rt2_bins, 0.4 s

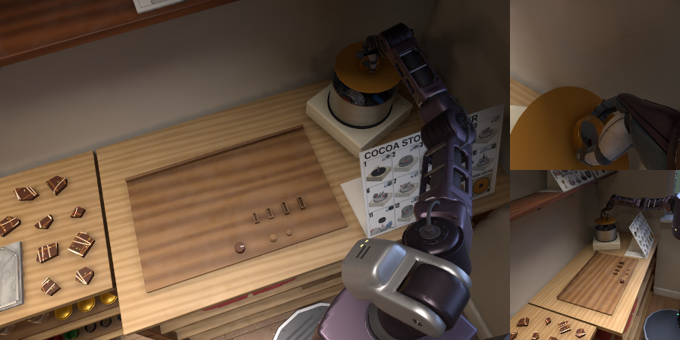R 544 -576 265, 0 -1 -100, 80 -59 1, 48, tips 13 9 105, 21 69 106, 5 70 106, -9 36 47, -18 35 43. Base. Camera 87 155 1156, 40 -25 -88, -64 -77 -7

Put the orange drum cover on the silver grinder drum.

0 131 130 109 128 128 128 151 128 128 128 128 128 128 128 128 128 128 128 128 128 128 128 128 128 128
